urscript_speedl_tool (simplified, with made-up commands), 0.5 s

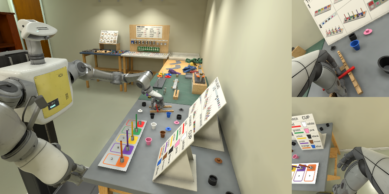R -206 357 352, -11 72 69, 77 50 -40, 47, tips 13 19 134, 25 82 136, 7 82 135, -10 43 71. L 90 570 1079, 1 100 0, -100 1 -4, 5, tips 17 -35 122, 18 -66 124, 6 -47 80, -11 -43 72. Base. Camera 579, 1 40 92, 100 -1 0

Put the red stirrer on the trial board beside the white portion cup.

right: speedl(in_tool([0.000, 0.000, 0.000, 0.00, 0.00, 0.00]), a=5)
right: rq_move(140)
right: set_thumb([0.000, 0.000, 0.000])
right: set_index([0.000, 0.000, 0.000])
right: set_middle([0.000, 0.000, 0.000])
right: set_ring([0.000, 0.000, 0.000])
left: speedl(in_tool([-0.002, 0.001, 0.002, 0.00, 0.00, 0.00]), a=5)
left: rq_move(255)
left: set_thumb([0.000, -0.010, 0.002])
left: set_index([0.000, 0.012, 0.001])
left: set_middle([0.000, 0.000, 0.000])
left: set_ring([0.000, 0.000, 0.000])
set_base([0.000, 0.000, 0.000])
